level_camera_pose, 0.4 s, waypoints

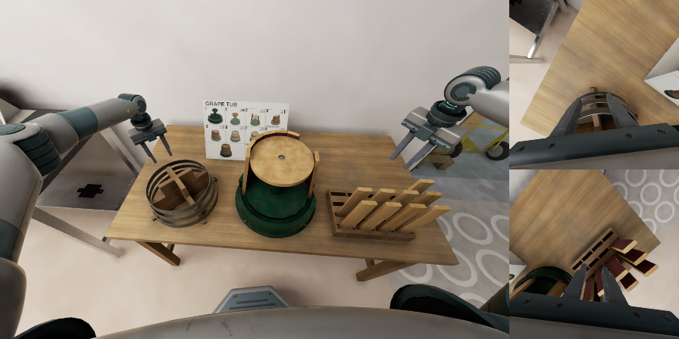R 486 480 415, 1 100 2, 55 1 -84, 36. L -419 642 579, 3 100 -4, 79 0 61, 60. Base. Head -5 52. Camera 786, 0 79 62, 100 0 0
R622620354501600502555501416036 L395660395503600496579500561060 B500500500 E500500

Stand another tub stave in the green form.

R646626344500600500497500400036
